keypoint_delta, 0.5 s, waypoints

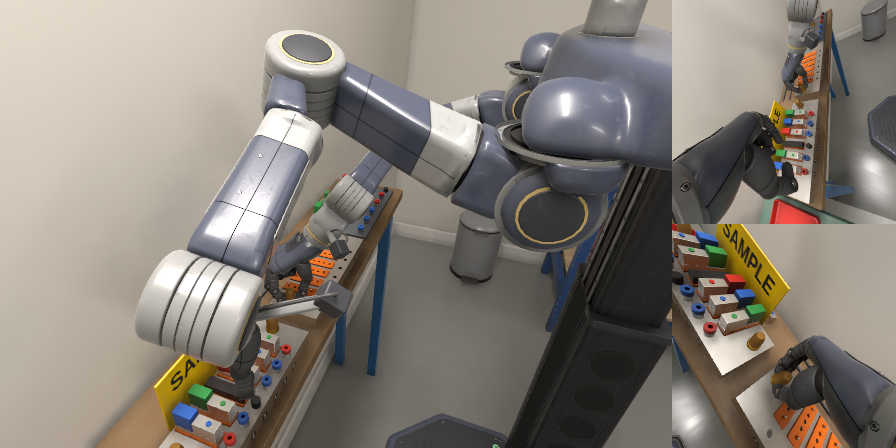R -82 544 606, 0 100 -1, -100 0 -10, 14, tips 15 31 124, 24 59 126, 7 61 125, -10 41 58, -22 40 53. L -102 404 323, 0 100 0, 24 0 -97, 18, tips 17 -23 106, 17 -70 107, 6 -44 74, -10 -40 66, -21 -39 60. Base. Camera 581, 1 52 85, 100 -2 0

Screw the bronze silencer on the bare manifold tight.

R499501501478499481523499522t502514496i499492497m499493497r499502498l500502498 L500500500501500495498500504t500501501i500500500m500500500r500500499l500500500 B500500500
